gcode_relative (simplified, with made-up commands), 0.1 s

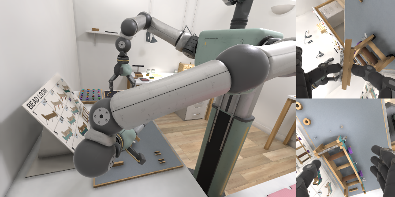R 508 -245 203, 0 0 -100, -91 41 1, 99, tips 0 -59 145, 23 58 147, 0 58 147, -23 58 147. L 572 63 160, -56 -75 -36, 62 -9 -78, 17, tips 0 19 129, 23 -87 141, 0 -16 130, -23 -90 139. Camera 720 466 456, -43 -82 -37, -90 43 9

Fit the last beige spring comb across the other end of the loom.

T1 G91 G1 X0.0 Y0.3 Z0.0 A0.0 B0.0 C0.0 S100.4
T2 G91 G1 X1.0 Y-0.4 Z0.3 A-0.6 B2.4 C2.1 S2.0
